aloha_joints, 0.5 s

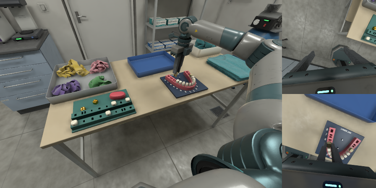R joints 99 69 -90 91 -87 98 15, 578 -532 118, 0 0 -100, 12 -99 0, 19. L joints 117 71 -85 116 112 -113 69, 440 421 264, 0 0 -100, 33 -94 0, 128. Torso joints 629. Base. Head -28 44. Camera 127 -39 518, 64 -33 -69, -46 -89 0
[2.033, 1.248, -1.477, 2.032, 1.963, -1.973, 1.210, 1.00, 1.722, 1.199, -1.576, 1.580, -1.514, 1.704, 0.264, 0.15, 0.629, 0.000, 0.000, 0.000, -0.481, 0.764]

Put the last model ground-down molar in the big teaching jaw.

[2.033, 1.247, -1.477, 2.032, 1.963, -1.973, 1.211, 1.00, 1.684, 1.206, -1.585, 1.586, -1.533, 1.661, 0.270, 0.00, 0.629, 0.000, 0.000, 0.000, -0.480, 0.763]
